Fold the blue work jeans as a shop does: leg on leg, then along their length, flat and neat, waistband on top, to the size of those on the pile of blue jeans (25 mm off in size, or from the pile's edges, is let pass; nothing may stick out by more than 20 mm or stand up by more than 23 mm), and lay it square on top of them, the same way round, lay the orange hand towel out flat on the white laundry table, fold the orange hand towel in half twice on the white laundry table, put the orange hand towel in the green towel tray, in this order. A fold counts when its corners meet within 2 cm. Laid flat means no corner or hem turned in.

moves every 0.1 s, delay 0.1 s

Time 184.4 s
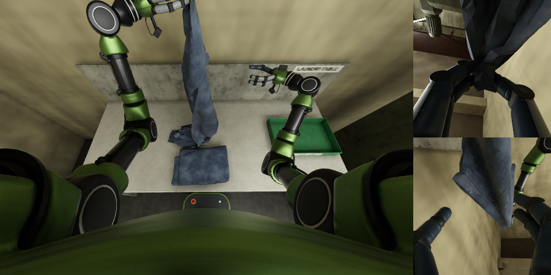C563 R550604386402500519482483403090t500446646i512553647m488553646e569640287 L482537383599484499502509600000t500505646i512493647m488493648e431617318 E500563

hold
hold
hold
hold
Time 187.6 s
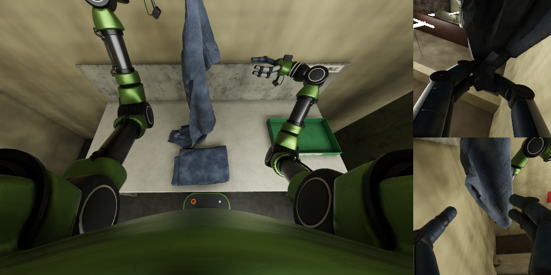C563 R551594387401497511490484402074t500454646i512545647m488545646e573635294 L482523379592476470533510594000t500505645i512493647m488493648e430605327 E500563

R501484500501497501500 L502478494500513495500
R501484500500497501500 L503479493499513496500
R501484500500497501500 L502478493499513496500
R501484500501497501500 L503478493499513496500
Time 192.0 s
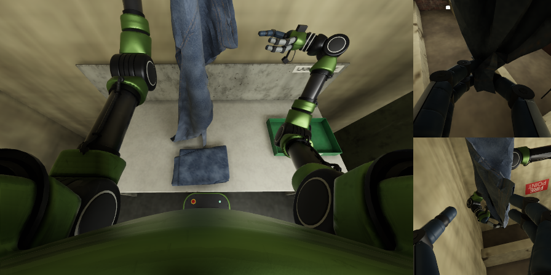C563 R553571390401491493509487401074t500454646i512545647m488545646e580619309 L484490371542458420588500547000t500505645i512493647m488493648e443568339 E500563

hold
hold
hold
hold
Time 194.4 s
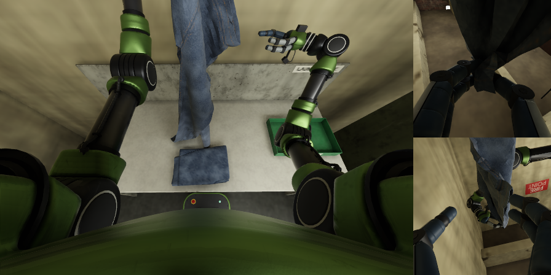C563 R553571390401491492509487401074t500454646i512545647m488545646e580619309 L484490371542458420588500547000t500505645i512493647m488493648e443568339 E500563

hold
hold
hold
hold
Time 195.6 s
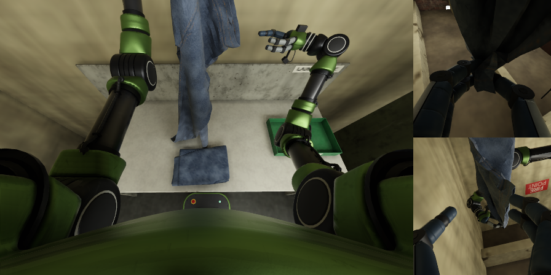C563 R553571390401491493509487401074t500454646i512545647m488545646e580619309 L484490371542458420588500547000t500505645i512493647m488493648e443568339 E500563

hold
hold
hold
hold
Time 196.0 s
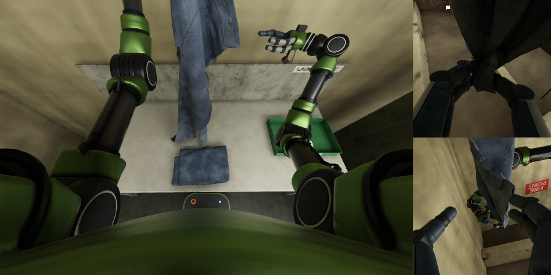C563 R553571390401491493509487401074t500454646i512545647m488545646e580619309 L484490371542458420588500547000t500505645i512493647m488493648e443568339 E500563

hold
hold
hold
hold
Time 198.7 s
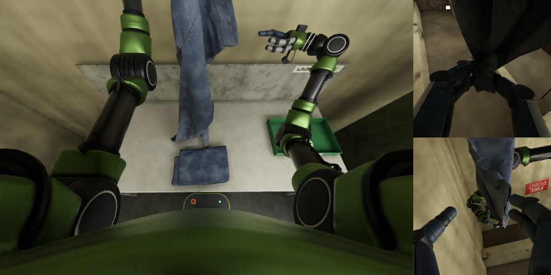C563 R553571390401491493509487401074t500454646i512545647m488545646e580619309 L484490371542458420588500547000t500505645i512493647m488493648e443568339 E500563

hold
hold
hold
hold
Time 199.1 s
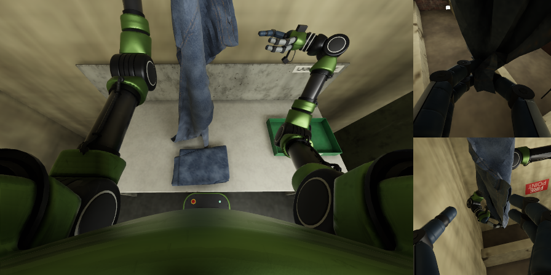C563 R553571390401491492509487401074t500454646i512545647m488545646e580619309 L484490371542458420588500547000t500505645i512493647m488493648e443568339 E500563

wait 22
R498498495500501501500t500494500i500505500m500505500
R496498491501503502500
R493498486502505503500
R490498482502508504500
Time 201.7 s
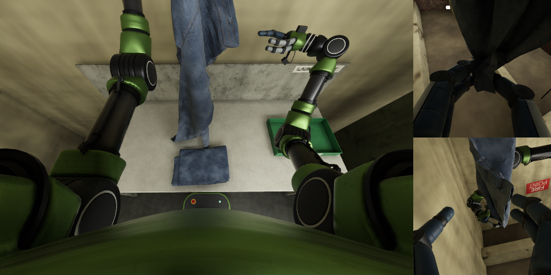C563 R553571389401489494507487401083t500449646i512549647m488549647e580620308 L484490371542458420588500547000t500505645i512493647m488493648e443568339 E500563

R487498477503510506500
R484497473504512507500
R483497470504513508500
R483497469505514508500
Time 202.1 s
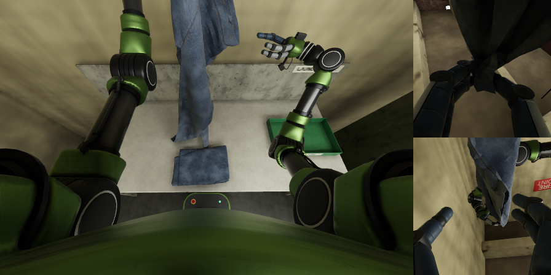C563 R549570383402483505496491400085t500448646i512550647m488550646e576629301 L484490371542458420588500547000t500505645i512493647m488493648e443568339 E500563

R483497469505514509500
R482497469505514509500
R480497471505514510500
R478496474505514509500
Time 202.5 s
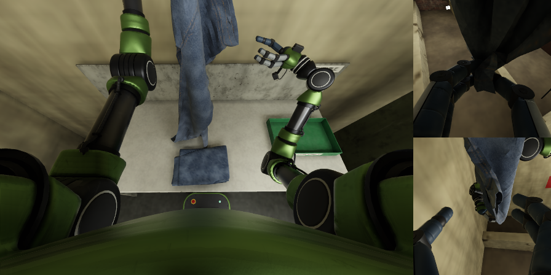C563 R544570374406474520481495402085t500448646i512550647m488550646e569639288 L484490371542458420588500547000t500505645i512493647m488493648e443568340 E500563

R475493479504511507500
R473491486
R471489493
R471489499
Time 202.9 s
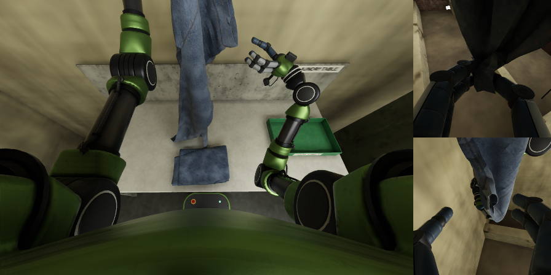C563 R536568369411466530470497405085t500448646i512550647m488550646e562646277 L484490371542458420588500547000t500505645i512493647m488493648e443568340 E500563

R471489503
R470489505
R469488505
R469488505
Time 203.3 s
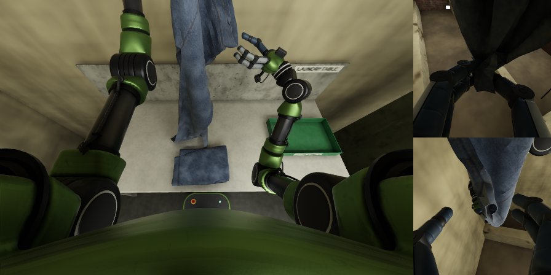C563 R526564370411466529470497405085t500448646i512550647m488550646e558645278 L484490371542458420588500547000t500505645i512493647m488493648e443568340 E500563

R473489504
R477490504
R483492503
R488494503
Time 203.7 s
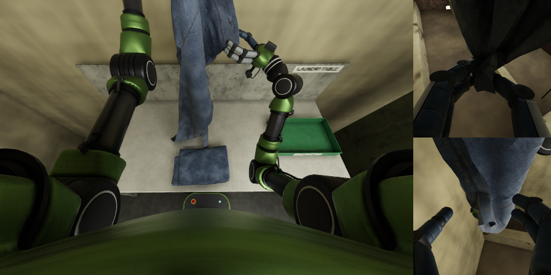C563 R518561372411466529470497405085t500448646i512550647m488550646e556644282 L484490371542458420588500547000t500505645i512493647m488493648e443568340 E500563

R493496501
hold
hold
hold
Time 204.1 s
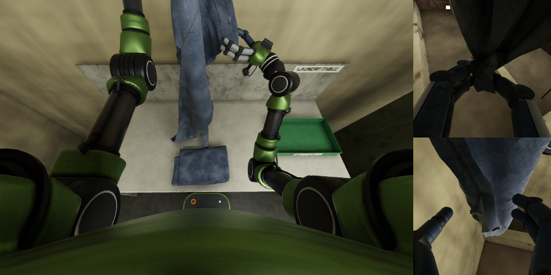C563 R515560373411466530470497405085t500448646i512550647m488550646e554643284 L484490371542458420588500547000t500505645i512493647m488493648e443568340 E500563

hold
hold
hold
hold
hold
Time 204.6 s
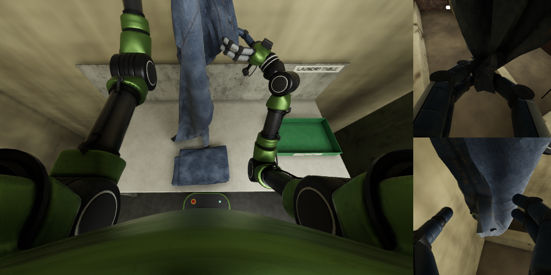C563 R515560373411466530470497405085t500448646i512550647m488550646e554643284 L484490371542458420588500547000t500505645i512493647m488493648e443568340 E500563

hold
hold
hold
hold
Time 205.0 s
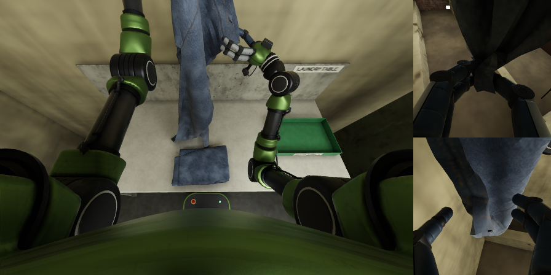C563 R515560373411466530470497405085t500448646i512550647m488550646e554643284 L484490371542458420588500547000t500505645i512493647m488493648e443568340 E500563

hold
hold
hold
hold
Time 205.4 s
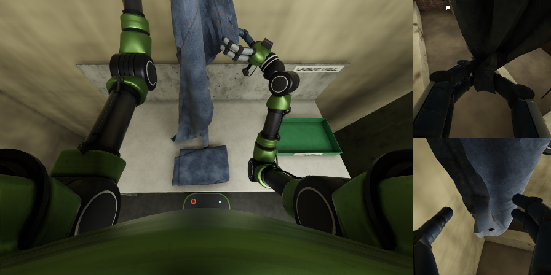C563 R515560373411466530470497405085t500448646i512550647m488550646e554643284 L484490371542458420588500547000t500505645i512493647m488493648e443568340 E500563

hold
hold
hold
hold
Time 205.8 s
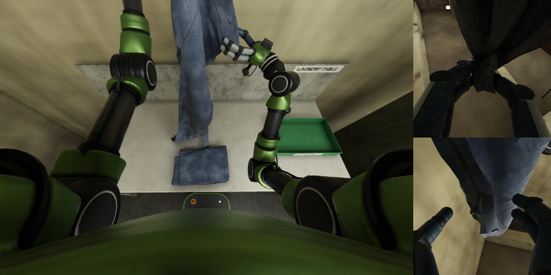C563 R515560373411466530470497405085t500448646i512550647m488550646e554643284 L484490371542458420588500547000t500505645i512493647m488493648e443568340 E500563

hold
hold
hold
hold
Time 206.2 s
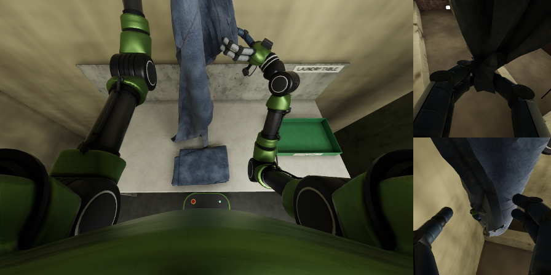C563 R515560373411466530470497405085t500448646i512550647m488550646e554643284 L484490371542458420588500547000t500505645i512493647m488493648e443568340 E500563

hold
hold
hold
Ri500499500m500499500
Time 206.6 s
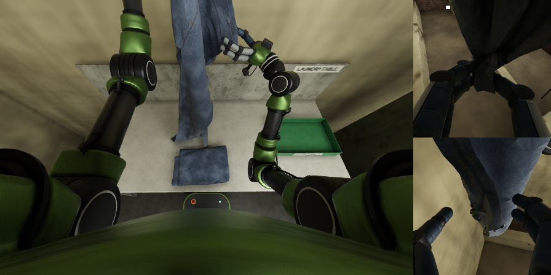C563 R515560373411466530470497405085t500448646i512550647m488550646e554643284 L484490371542458420588500547000t500505645i512493647m488493648e443568340 E500563

R500498498t500504500i500495500m500495500
R500496498t500508500i500491500m500490500
R500494498t500511499i500488500m500488500
R500494498t500511499i500488500m500488500
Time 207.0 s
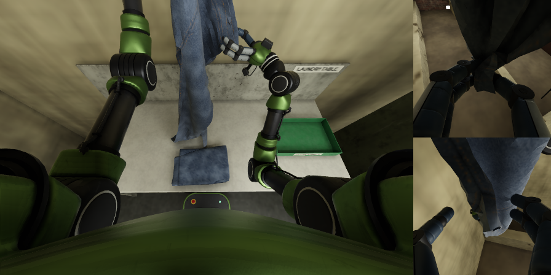C563 R515560373411466530470497405078t500451646i512546647m488546646e554643284 L484490371542458420588500547000t500505645i512493647m488493648e443568340 E500563

R499495498t500511500i500488500m500489500
Rt500503500i500498500m500498500
Rt500511499i500492499m500492499
R500499498t500505500i500495500m500495500
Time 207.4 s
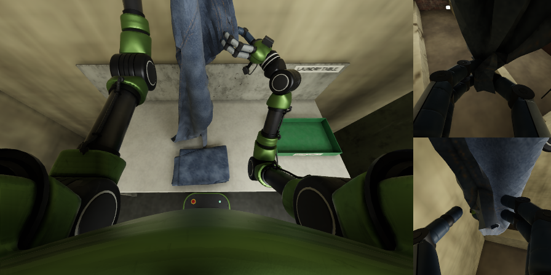C563 R515558373411466530470497405053t500464645i512534647m488534647e554643285 L484490371542458420588500547000t500505645i512493647m488493648e443568340 E500563

Rt500505500
Rt500504500i500496500m500496500
Rt500504500i500495500m500496500
Rt500504500i500495500m500496500
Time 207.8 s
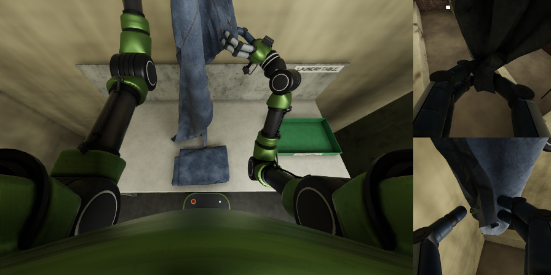C563 R515558373411466530470497405042t500469645i512529647m488529646e554643285 L484490371542458420588500547000t500505645i512493647m488493648e443568340 E500563

Rt500504500i500495500m500496500
Rt500504500i500495500m500496500
Rt500504500i500495500m500496500
Rt500504500i500495500m500496500
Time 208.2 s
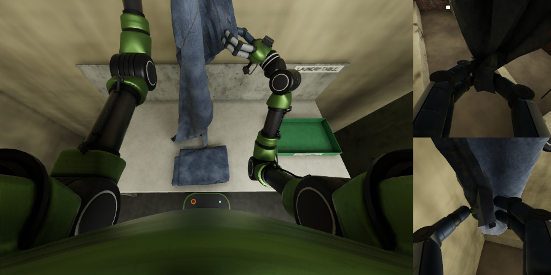C563 R515558373411466530470497405032t500475645i512523646m488524646e554643285 L484490371542458420588500547000t500505645i512493647m488493648e443568340 E500563

Rt500504500i500495500m500496500
Rt500504500i500495500m500496500
Rt500504500i500495500m500496500
Rt500504500i500495500m500496500
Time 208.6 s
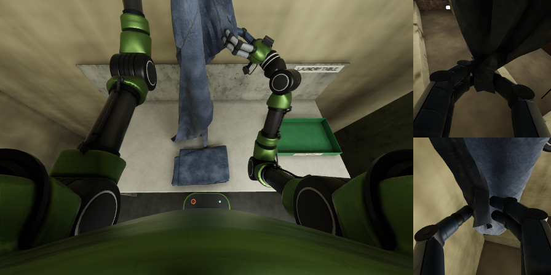C563 R515558373411466530470497405022t500479645i512517646m488520646e554643285 L484490371542458420588500547000t500505645i512493647m488493648e443568340 E500563

Rt500504500i500495500m500496500
Rt500504500i500495500m500496500
Rt500504500i500495500m500496500
Rt500504500i500495500m500496500
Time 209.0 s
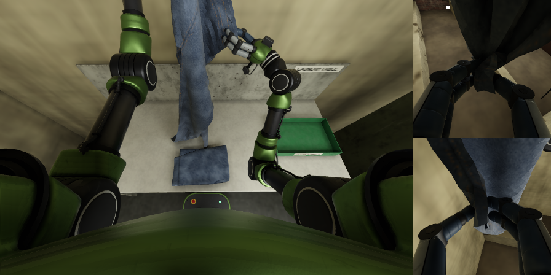C563 R515558373411466530470497405013t500484645i512512647m488515646e554643285 L484490371542458420588500547000t500505645i512493647m488493648e443568340 E500563

Rt500504500i500495500m500496500
Rt500504500i500495500m500496500
Rt500504500i500495500m500496500
Rt500504500i500494500m500496500
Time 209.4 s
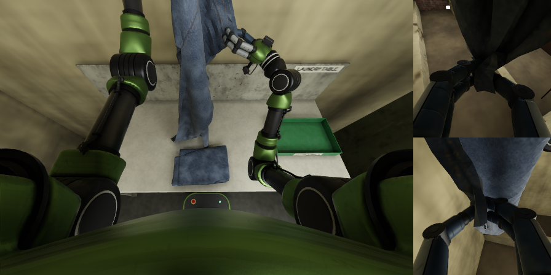C563 R515558373411466530470497405004t500488645i512507647m488511646e554643285 L484490371542458420588500547000t500505645i512493647m488493648e443568340 E500563

Rt500505500i500494499m500495500
Rt500506500m500495500
Rt500502500m500495500
Rt500501499i500496499m500494500
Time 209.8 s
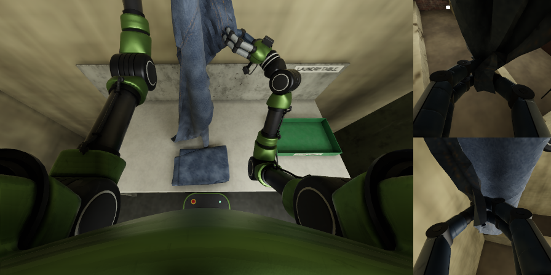C563 R515558373411466530470497405000t500490647i512505648m488508647e554643285 L484490371542458420588500547000t500505645i512493647m488493648e443568340 E500563

Rm500493499
Rt500513494i500490495m500492496
Rt500523489i500483491m500486492
Rt500530483i500478487m500481488
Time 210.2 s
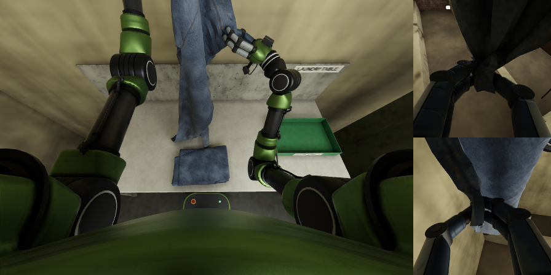C563 R515558373411466530470497405000t500488647i512504648m488504648e554643285 L484490371542458420588500547000t500505645i512493647m488493648e443568340 E500563

hold
hold
Rt500527484
hold
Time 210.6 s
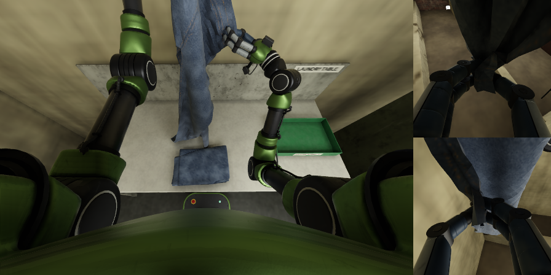C563 R515558373411466530470497405000t500491646i512504647m488504646e554643285 L484490371542458420588500547000t500505645i512493647m488493648e443568340 E500563

hold
hold
hold
hold
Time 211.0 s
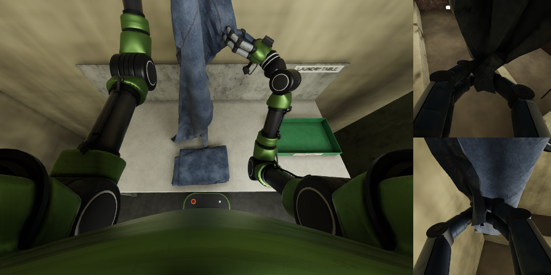C563 R515558373411466530470497405000t500491646i512504647m488504646e554643285 L484490371542458420588500547000t500505645i512493647m488493648e443568340 E500563

R502496498 L499497497500499500500
R504492499500500499500 L497496498501497501500
R507486500500499498500 L494495499501494502500
R509481502500498497500 L491494500502492502500
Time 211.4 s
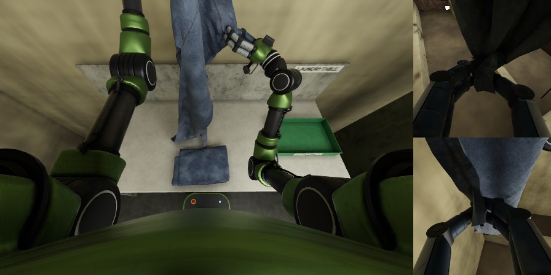C563 R516557373411466530470497405000t500491646i512504647m488504646e555642286 L483490371543459420588500548000t500505645i512493647m488493648e443568340 E500563

R511475503500498496500 L489493502503489503500
R513471505499497495500 L489492503504487504500
R515469506499497494500 L488491503504485504500
R515468506499497493500 L487491502504485504500
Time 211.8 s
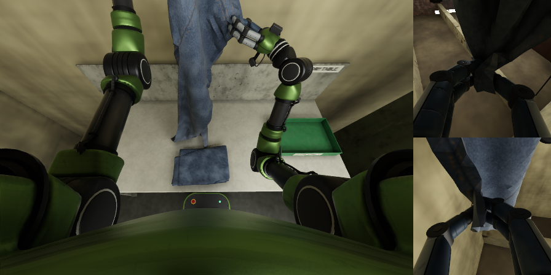C563 R519551375409470528472498404000t500491646i512504647m488504646e558638294 L481488372553463424582501557000t500505645i512493647m488493648e439566340 E500563

R516467504500497494500 L487491502504485504500
R516466504500497494500 L486491502504485505500
R516466503500497494500 L486491502504484505500
R516466503499498494500 L486492502504484504500
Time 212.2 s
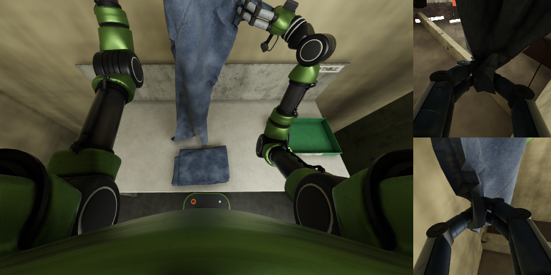C563 R524541377406477524475499403000t500491646i512504647m488504646e564628305 L477486374567470432571502570000t500505645i512493647m488493648e433565339 E500563

R516467503499498494500 L487492502504484504500
R515467503499497494500 L487492501504485504500
R514467504500497494500 L488491502504485505500
R513466504500497494500 L488491502504485505500
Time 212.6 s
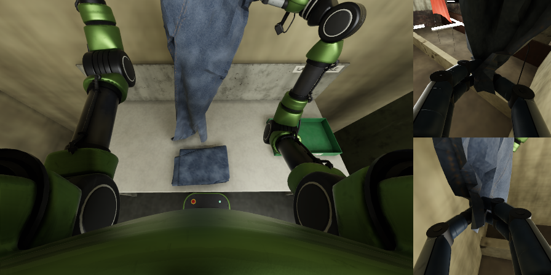C563 R529530379404483522478499402000t500491646i512504647m488504646e570617315 L473484376580477444558502582000t500505645i512493647m488493648e427565339 E500563

R512466504500498494500 L489491502504485505500
R511465503499498494500 L488491502503486506500
R508465503499498494500 L489492503503487507500
R507464502499498494500 L489492503502487507500
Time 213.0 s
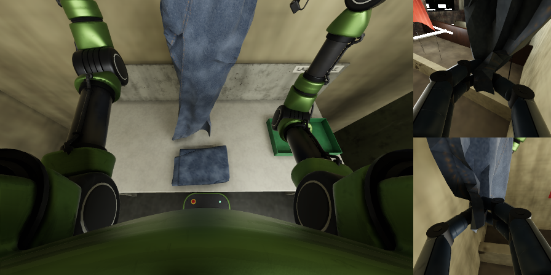C563 R533520381402490519481500402000t500491646i512504647m488504646e575605322 L470482378589484457543501590000t500505645i512493647m488493648e422563338 E500563

R505464502499498494500 L489492503502487507500
R504463502500498494500 L490492502502488508500
R503463501500498494500 L490491502501488508500
R502463501500498494500 L491492502501488508500
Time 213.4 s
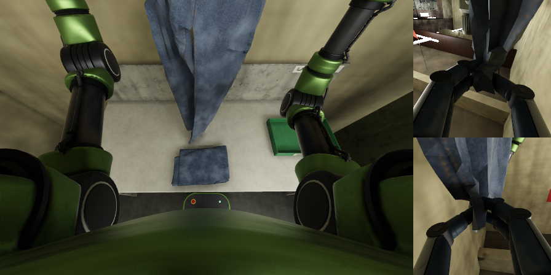C563 R535509382401498516484500401000t500491646i512504647m488504646e578590328 L467480380595493470530502595000t500505645i512493647m488493648e418559337 E500563

R502462501499499494500 L491491502501488508500
R502462501499499494500 L491491502502488508500
R502461501499499494500 L491491502502488508500
R502460501500498495500 L491491502502488508500
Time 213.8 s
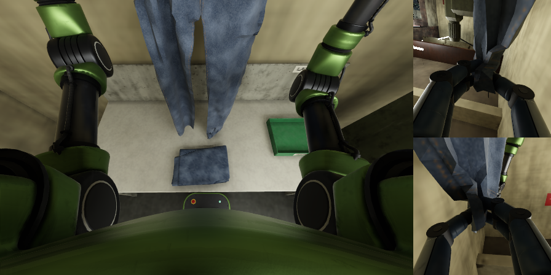C563 R536497383401505514486500401000t500491646i512504647m488504646e580575332 L464478382599502483517503599000t500505645i512493647m488493648e416554337 E500563

R502460501500498495500 L491492502501488507500
R502462501500498495500 L491492501501488507500
R502465501499499495500 L492492501501489507500
R502470501499499495500 L493493500501491506500
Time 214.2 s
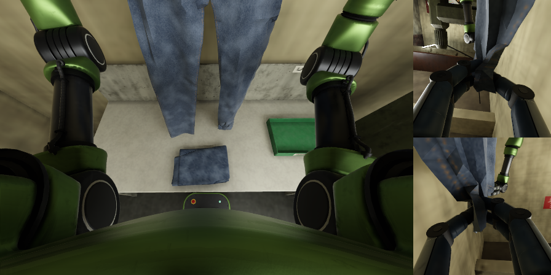C563 R537485385401511511489501401000t500491646i512504647m488504646e581559334 L461476384599511497503502600000t500505645i512493647m488493648e414550336 E500563

R502476500 L494494500501493505500
R501483499500499498500 L496496500501495504500
R501489499500500499500 L497497499
hold
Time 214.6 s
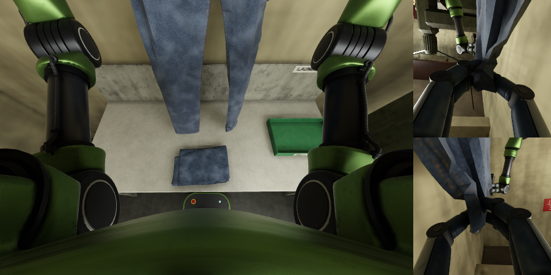C563 R537477386402516510490500401000t500491646i512504647m488504646e581548333 L460475385598517506494501600000t500505645i512493647m488493648e413546335 E500563

L499498498500499500500
hold
hold
L500499497
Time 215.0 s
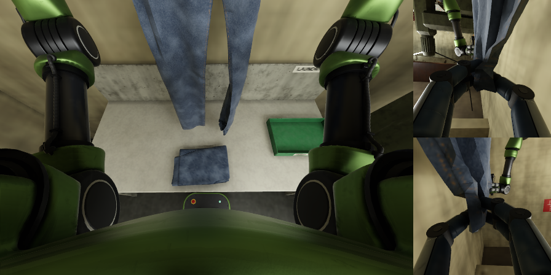C563 R537476386402517510490500401000t500491646i512504647m488504646e580546333 L459475385598518507493501600000t500505645i512493647m488493648e413546335 E500563

hold
E500488
E500462
E500430
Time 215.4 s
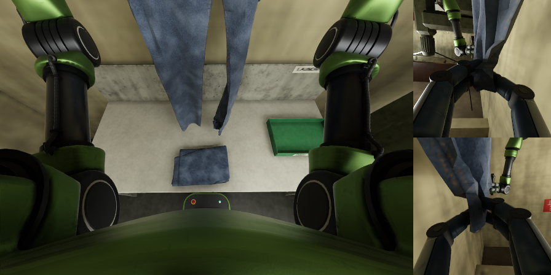C562 R537476386402517510490500401000t500491646i512504647m488504646e581546333 L459475385598518507492501600000t500505645i512493647m488493648e413546335 E500563

E500408
E500407
E500428
hold
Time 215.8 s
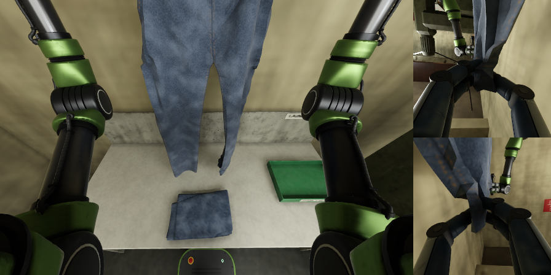C544 R538482380402517511489500401000t500491646i512504647m488504646e581552327 L460481380598518507493501600000t500505645i512493647m488493648e414552330 E500544

hold
hold
hold
hold
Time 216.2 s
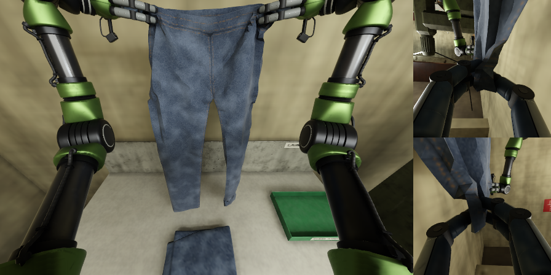C535 R539485378402517511489500401000t500491646i512504647m488504646e581556325 L460484378598518506493501600000t500505645i512493647m488493648e414555328 E500536

hold
hold
hold
hold
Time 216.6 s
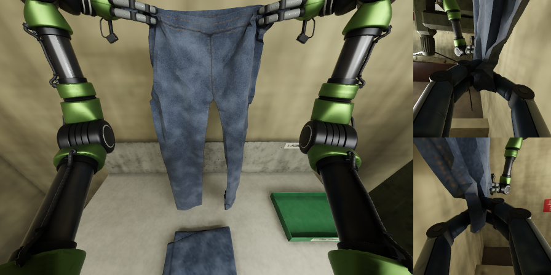C535 R539485378402517511489500401000t500491646i512504647m488504646e581556325 L460484378598518506493501600000t500505645i512493647m488493648e414555328 E500536

hold
hold
hold
hold
